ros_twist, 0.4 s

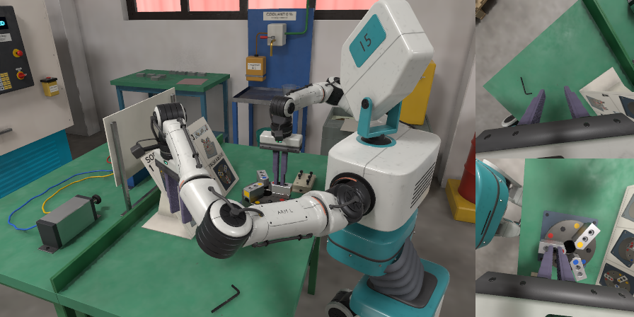R 350 44 135, 0 0 -100, 93 37 0, 11. L 380 440 198, 0 0 -100, 99 -16 0, 50. Base. Camera -234 885 697, 61 -67 -42, -74 -67 -2

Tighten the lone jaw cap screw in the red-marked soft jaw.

right_twist: {linear: {x: 0.000, y: 0.000, z: 0.000}, angular: {x: 0.00, y: 0.00, z: -1.93}}
right_gripper: {position: 0.000}
left_twist: {linear: {x: 0.000, y: 0.000, z: 0.000}, angular: {x: 0.00, y: 0.00, z: 0.00}}
left_gripper: {position: 0.050}
cmd_vel: {linear: {x: 0.000, y: 0.000}, angular: {z: 0.000}}
